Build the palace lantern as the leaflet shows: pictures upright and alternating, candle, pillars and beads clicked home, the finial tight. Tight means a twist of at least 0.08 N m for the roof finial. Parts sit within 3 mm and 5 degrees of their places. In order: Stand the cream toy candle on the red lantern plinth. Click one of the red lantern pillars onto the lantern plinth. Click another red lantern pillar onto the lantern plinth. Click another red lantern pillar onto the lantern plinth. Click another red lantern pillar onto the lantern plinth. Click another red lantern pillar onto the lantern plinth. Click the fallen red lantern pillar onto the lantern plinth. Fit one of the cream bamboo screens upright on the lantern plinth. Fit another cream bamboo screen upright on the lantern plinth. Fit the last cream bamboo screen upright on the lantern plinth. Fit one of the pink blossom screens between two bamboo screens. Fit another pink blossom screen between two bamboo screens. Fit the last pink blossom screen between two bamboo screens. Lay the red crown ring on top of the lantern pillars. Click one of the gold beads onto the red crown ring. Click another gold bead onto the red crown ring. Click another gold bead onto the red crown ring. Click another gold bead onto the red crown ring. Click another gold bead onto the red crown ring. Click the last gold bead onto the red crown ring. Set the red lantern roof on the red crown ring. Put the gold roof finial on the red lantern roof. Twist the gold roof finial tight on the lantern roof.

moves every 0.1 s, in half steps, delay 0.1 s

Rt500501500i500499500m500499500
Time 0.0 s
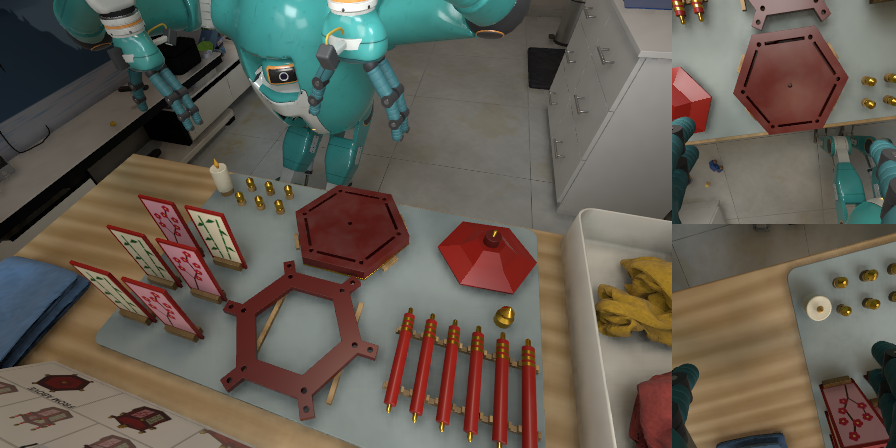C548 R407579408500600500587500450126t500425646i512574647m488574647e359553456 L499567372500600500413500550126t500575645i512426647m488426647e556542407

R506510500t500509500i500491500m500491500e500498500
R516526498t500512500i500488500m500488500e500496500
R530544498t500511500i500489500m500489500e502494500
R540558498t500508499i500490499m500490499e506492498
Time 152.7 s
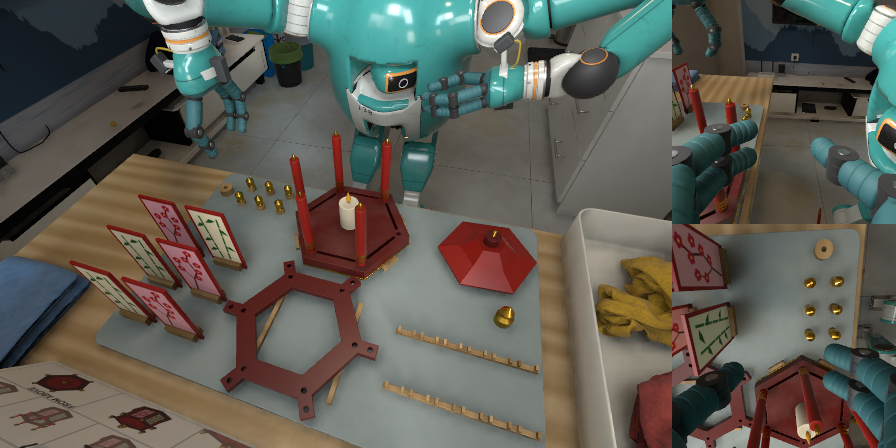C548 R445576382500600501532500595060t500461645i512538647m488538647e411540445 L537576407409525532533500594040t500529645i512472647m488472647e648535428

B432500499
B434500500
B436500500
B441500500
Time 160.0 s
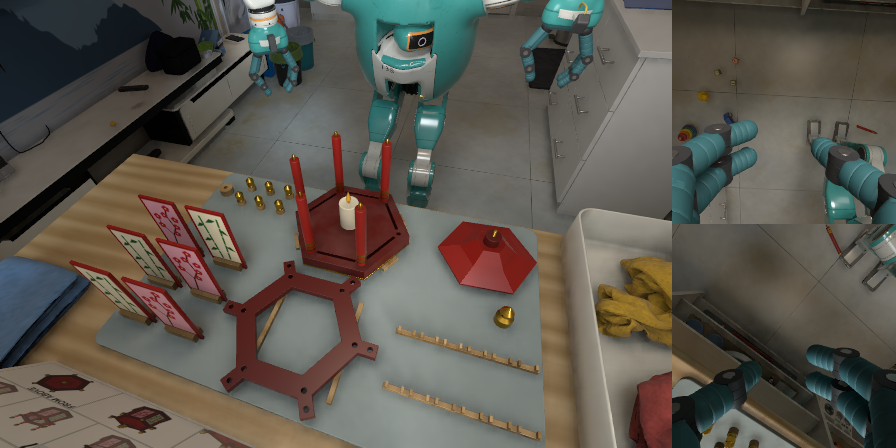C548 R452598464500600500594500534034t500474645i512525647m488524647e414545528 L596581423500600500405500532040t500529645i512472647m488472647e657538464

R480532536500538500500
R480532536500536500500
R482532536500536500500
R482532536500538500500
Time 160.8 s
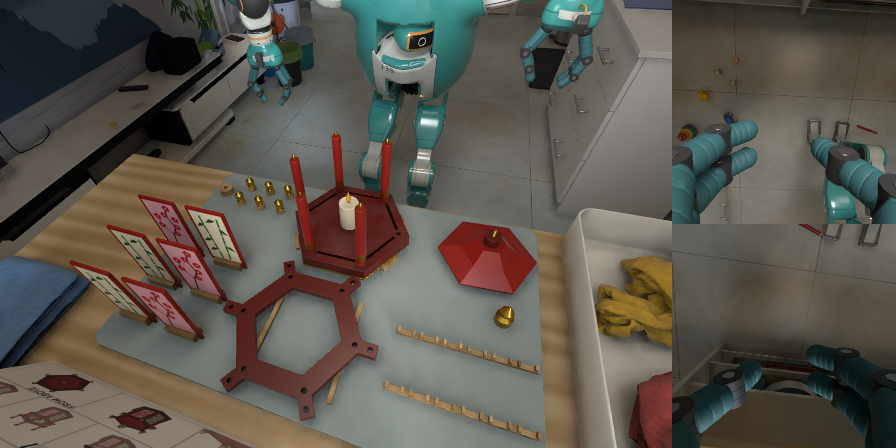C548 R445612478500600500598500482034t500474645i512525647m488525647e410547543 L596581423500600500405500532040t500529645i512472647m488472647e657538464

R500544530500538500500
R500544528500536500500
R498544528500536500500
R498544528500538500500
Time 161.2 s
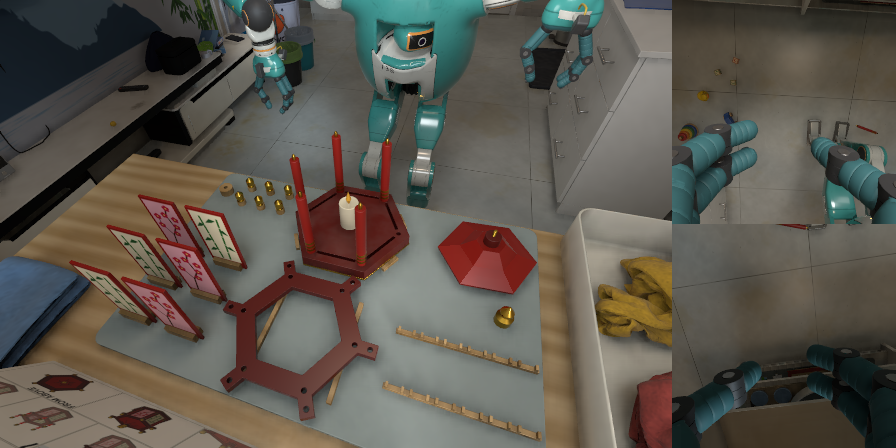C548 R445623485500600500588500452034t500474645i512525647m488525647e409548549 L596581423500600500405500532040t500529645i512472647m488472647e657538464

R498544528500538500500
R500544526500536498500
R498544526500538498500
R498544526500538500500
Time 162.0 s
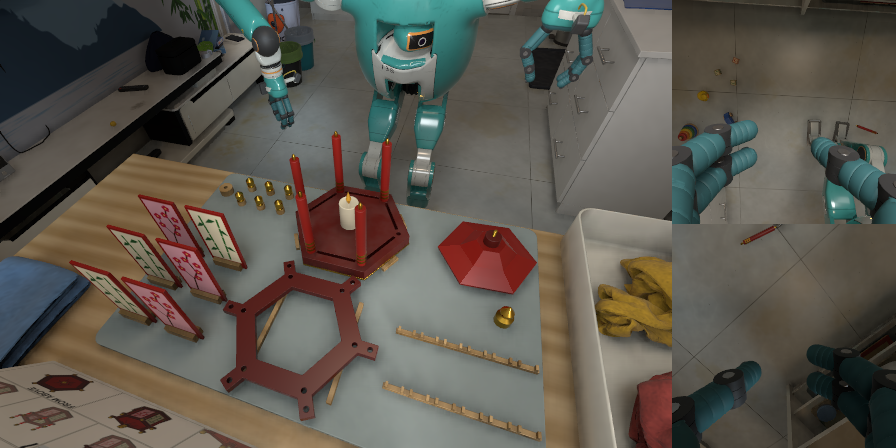C548 R444642497500600500549500413034t500474645i512525647m488525647e408552555 L596581423500600500405500532040t500529645i512472647m488472647e657538464

R498544528500538500500
R498544528500538500500
R498544528500536500500
R500544526500536500500
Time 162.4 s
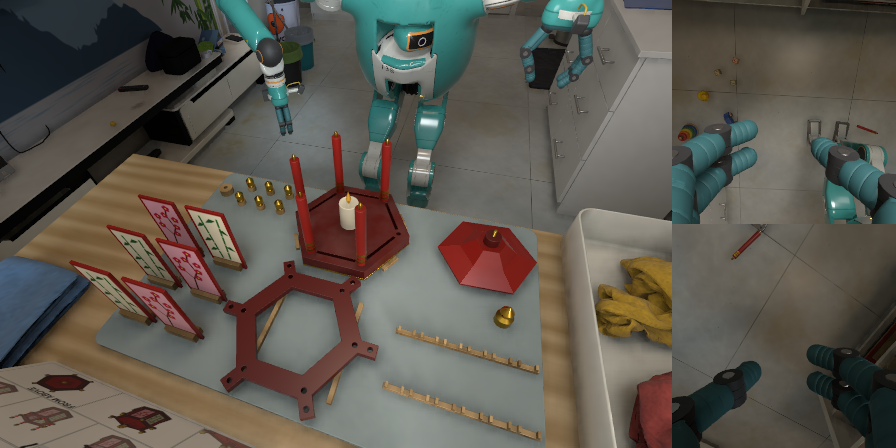C548 R444652503500600500523500403034t500474645i512525647m488525647e408554556 L596581423500600500405500532040t500529645i512472647m488472647e657538464

R500544526500538500500e498508498
R500544528500538500500
R500544528500538500500
R498546530500538500500
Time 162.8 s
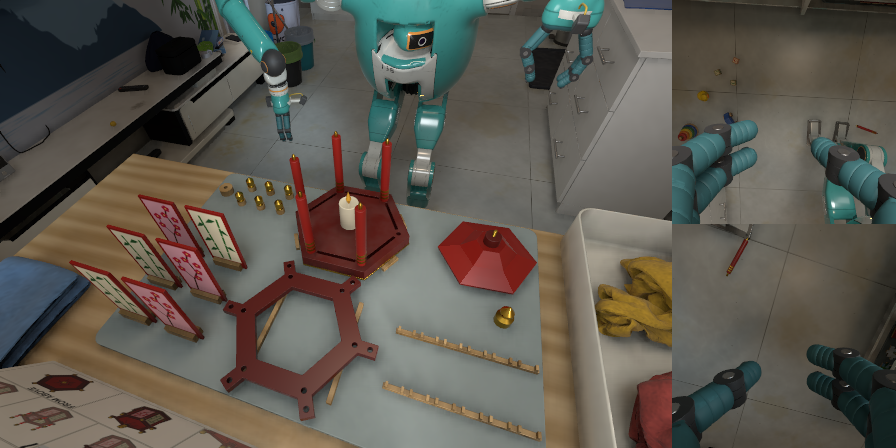C548 R444660508500600500498500400034t500474645i512525647m488525647e408556555 L596581423500600500405500532040t500529645i512472647m488472647e657537464

R498544528500536502500
R498542526500536502500
R500544526500538500500
R498544528500538500500
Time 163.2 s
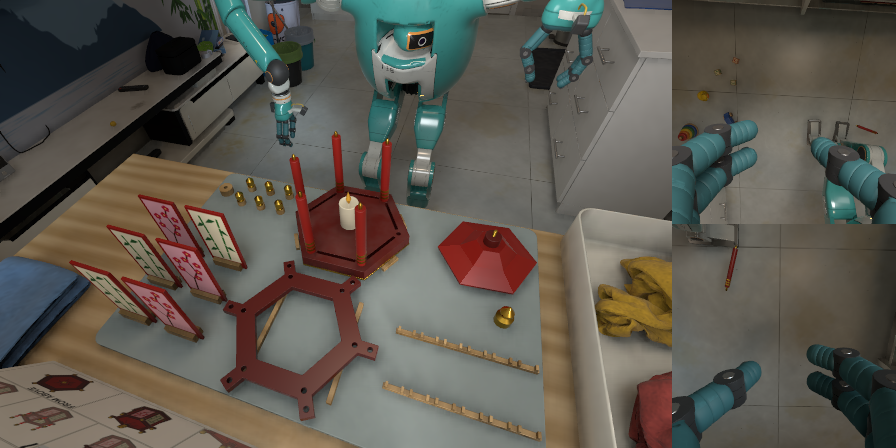C548 R444669514500600500471500404034t500474645i512525647m488525647e407560555 L596581423500600500405500532040t500529645i512472647m488472647e657537464

R498544528500536500500
R498538524498532500500
R498532520498528500500
R500522512500518500500
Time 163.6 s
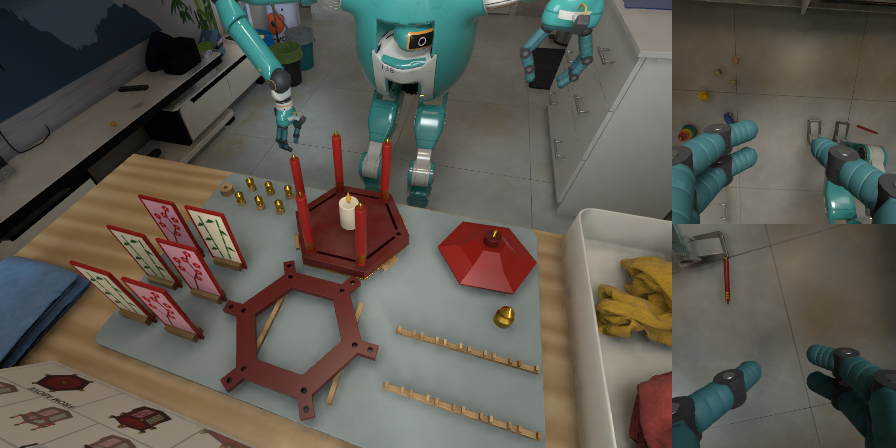C548 R443678520500600500447500415034t500474645i512525647m488525647e407565556 L596581423500600500405500532040t500529645i512472647m488472647e657537464

R500512506500510500500
hold
R500502502500502500500
R500500500
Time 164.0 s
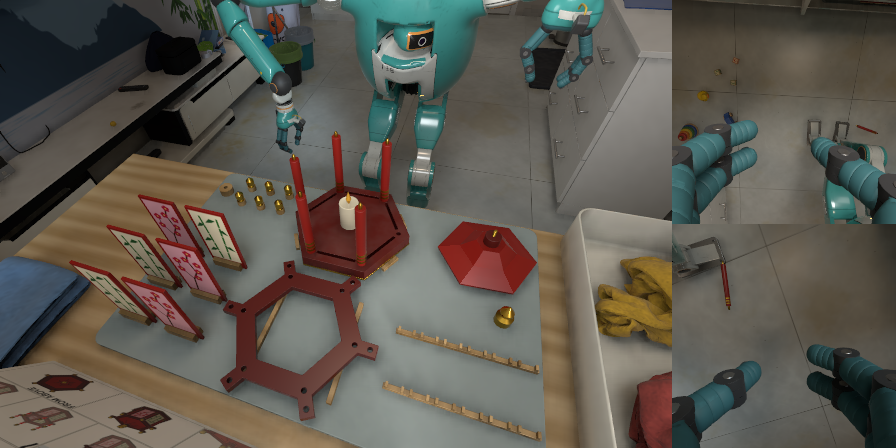C548 R443681521500600500441500419034t500474645i512525647m488525647e407567556 L596581423500600500405500532040t500529645i512472647m488472647e657537464

hold
L500502500
R500506500 L500508500e500510496
R502516502e500518500 L500516500e500526492
R502526502502500500500e498530504 L500526498e498540490
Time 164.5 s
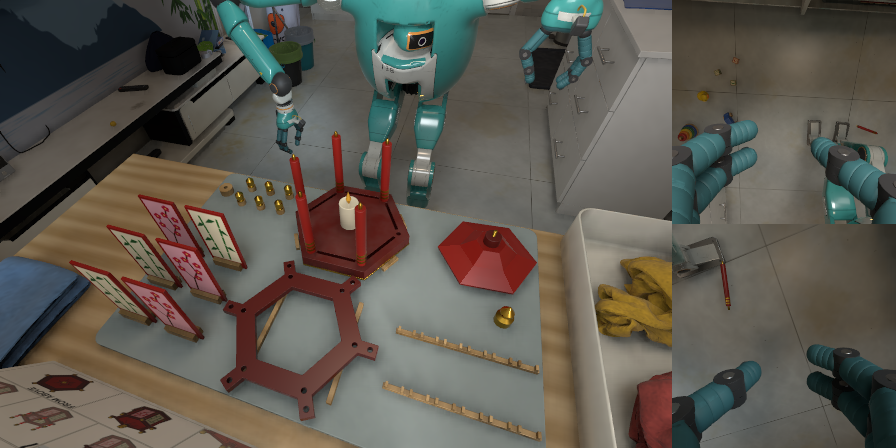C548 R443682521500600500441500419034t500474645i512525647m488525647e407567556 L596582423500600500405500532040t500529645i512472647m488472647e657538464

R502534502e498540506 L500534498502500498500e498550490
R500540502e498546508 L500540500e500556490
R500548500e498550506 L500548500e502558492
R500554500e498556502 L500556500e504558496
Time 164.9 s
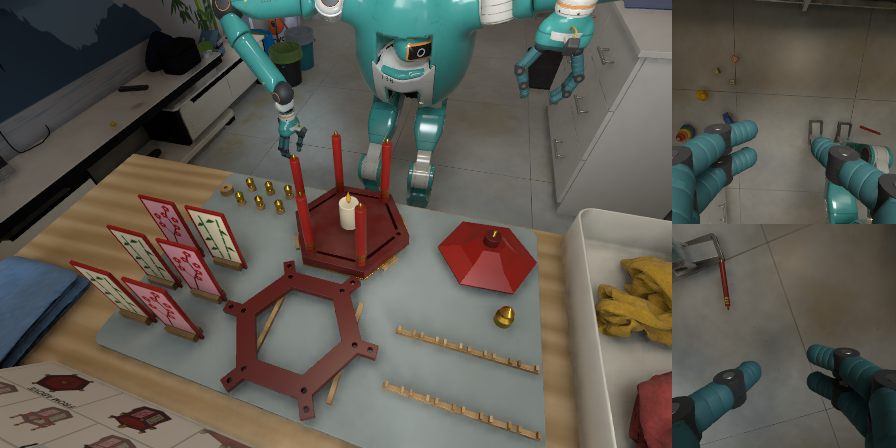C548 R444690522500600501441501419034t500474645i512525647m488525647e407576557 L596590423500600501405500532040t500529645i512472647m488472647e657548462

R500552500e498554502 L500554500e504556496
R500544500e498546502 L500544500e502552496
R500544498e498546500 L500544500e502552496
R500546498e498548500 L500546500e502552496
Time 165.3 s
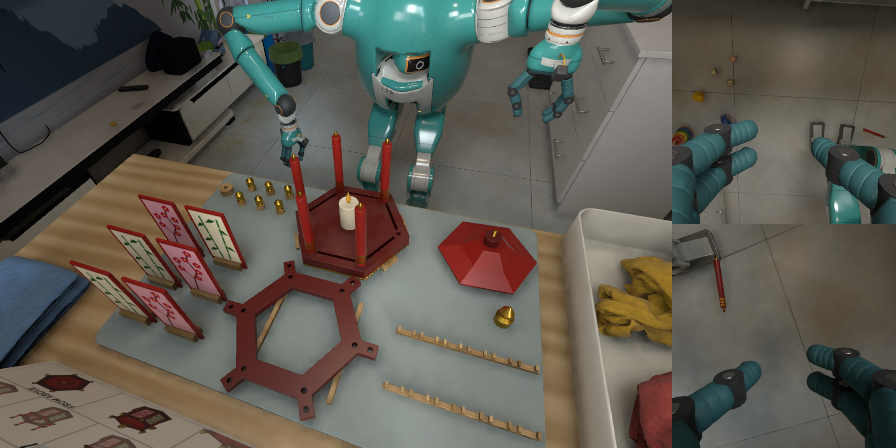C548 R444702522500600501441501419034t500474645i512525647m488525647e406590557 L596603423500600501405500532040t500529645i512472647m488472647e658563460

R500546500e498546500 L500546500e502550496
R500544500e498544500 L500544500e502550496
R500544500e498544500 L500544500e502550496
R500548500e498548498 L500548498e502550496
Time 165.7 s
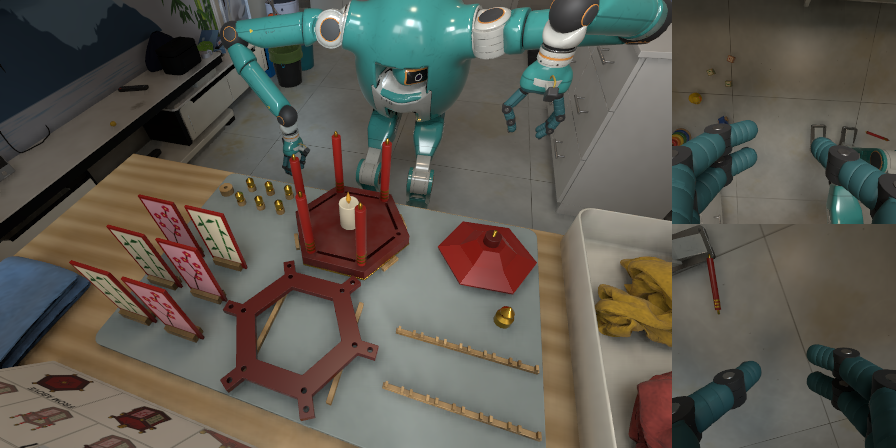C548 R444712522500600501441501419034t500474645i512525647m488525647e406600557 L596612423500600501405500532040t500529645i512472647m488472647e658574459

R500548500e498548498 L500548498e502550496
R500546498e498546498 L500546500e502550496
R500544500e498544498 L500542500e502548496
R500542500e498542496 L500542500e502548494
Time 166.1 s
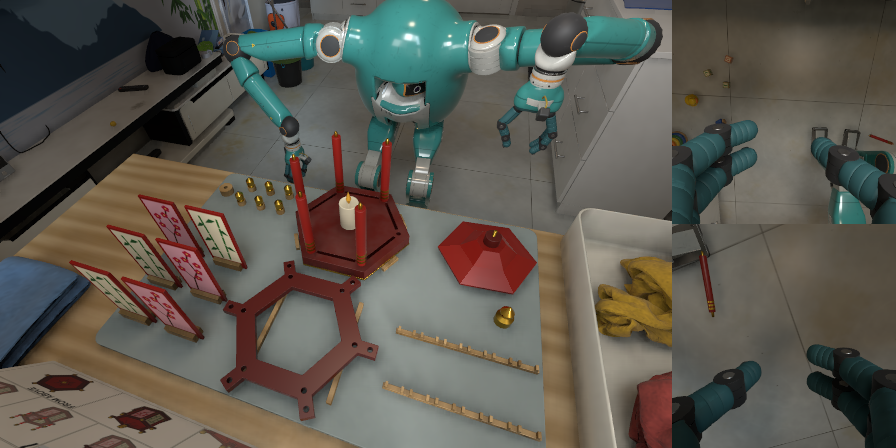C548 R444721521500600501441501419034t500474645i512525647m488525647e405608556 L596621423501600501405500532040t500529645i512472647m488472647e658582459

R500538500e498536496 L500538500e502542496
R500534500e498532498 L500534500e502536498
R498534500e498534498 L498532500e502536498
R498536500e496536496 L500536500e502542496
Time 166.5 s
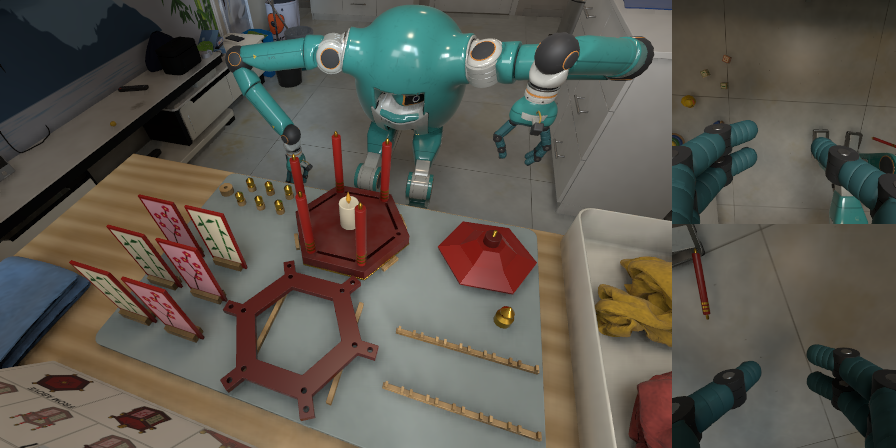C548 R444729521500600501441501419034t500474645i512525647m488525647e405616556 L596629423500600501405500532040t500529645i512472647m488472647e658591458

R500540498e496540494 L500542500e502546498
R502542498e496542494 L500542500e502548496
R500538498e496536494 L500536500e502548496
R498528500e496524492 L500526502e500546494
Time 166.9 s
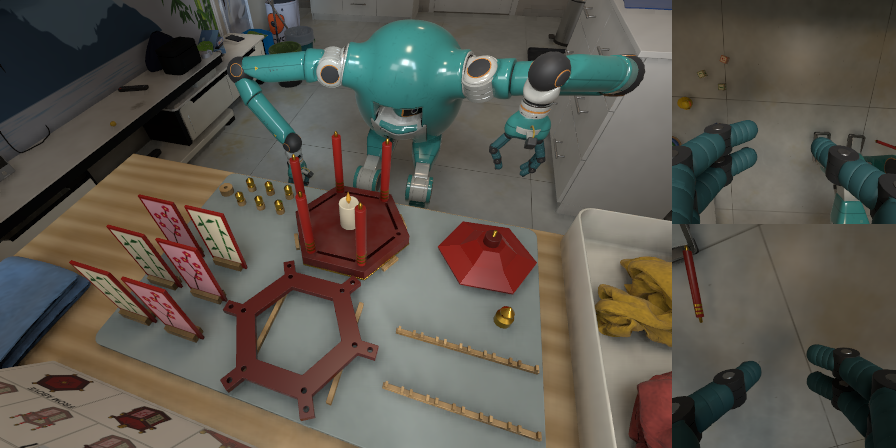C548 R444738521500600501441501419034t500474645i512525647m488525647e404625555 L596638423500600501405500532040t500529645i512472647m488472647e659600457

R500518500 L500516502498500500500e500532496
R500508498498500500500
hold
L500502500
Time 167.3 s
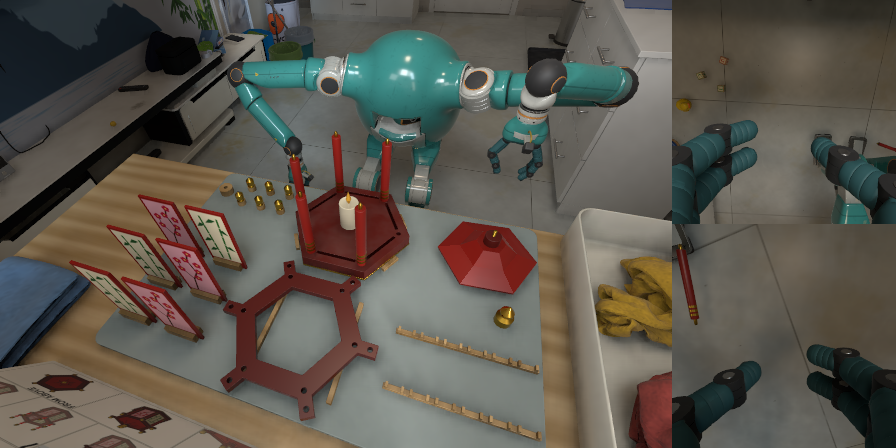C548 R443740521500600500441500419034t500474645i512525647m488525647e403628553 L596640423500600500405500532040t500529645i512472647m488472647e659607456

L500504500
hold
hold
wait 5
R514514510t500502500i500498500m500499500
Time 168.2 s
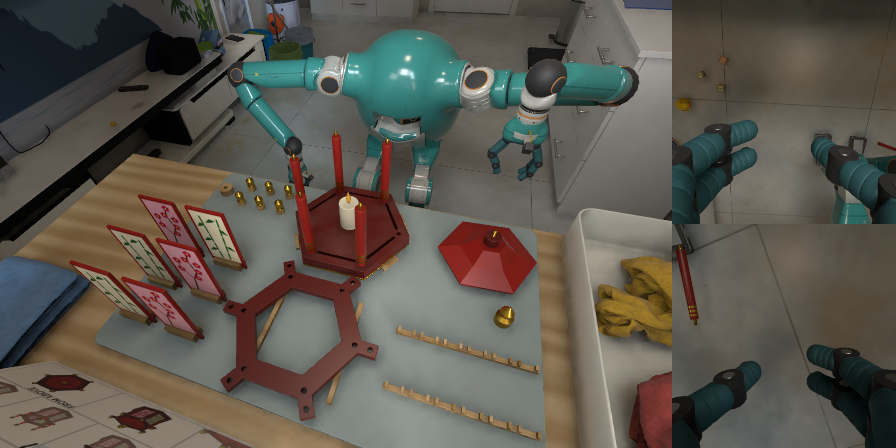C548 R444741521500600500441500419034t500474645i512525647m488525647e403628553 L596641423500600500405500532040t500529645i512472647m488472647e659607456

R532532522t500503499i500497499m500498499
R548546535t500511497i500491498m500491498
R558556543t500502500i500498500m500499500
R566562547t500510497i500492498m500493498
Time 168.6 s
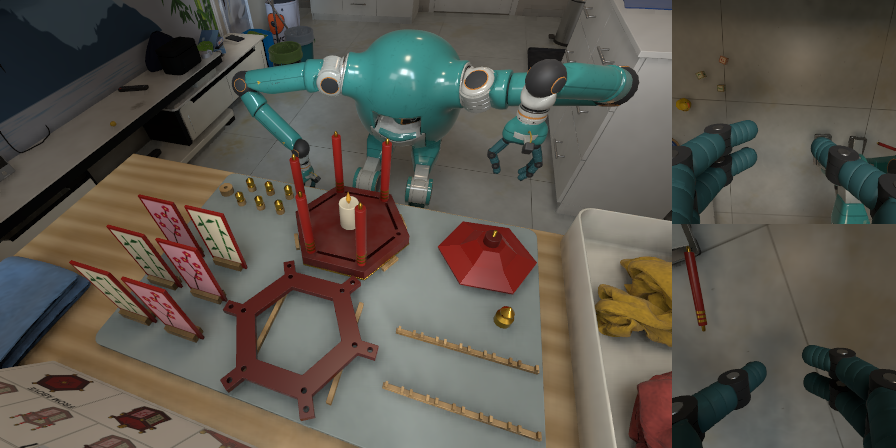C548 R451748526500600500441500419023t500480644i512520646m488521645e404637556 L596641423500600500405500532040t500529645i512472647m488472647e659607456

R568562545t500498502i500501501m500500501
R566560545t500505499i500496499m500496499
R566560547t500495502i500503501m500502501
R566562547m500502501e546580534
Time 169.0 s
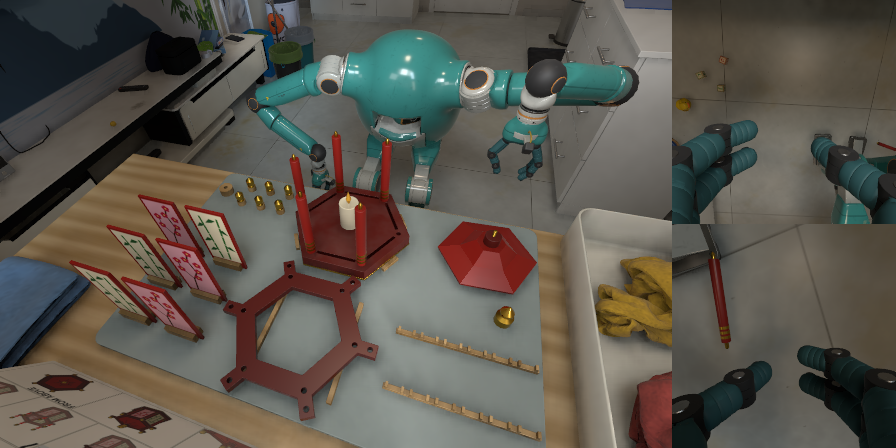C548 R468763538500600500441500419018t500483644i512518646m488518645e413663567 L596641423500600500405500532040t500529645i512472647m488472647e659607456

R564564545
R564562543
R564560543
R554556537
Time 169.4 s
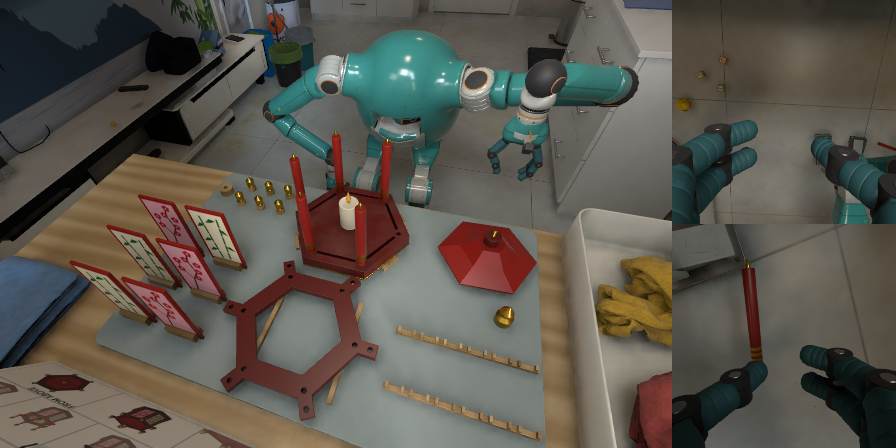C548 R482777547500600500441500419024t500479645i512520646m488520646e425678574 L596641423500600500405500532040t500529645i512472647m488472647e659607456

R540554528e544542512
R522550514
R508546504500500500500
R502544500
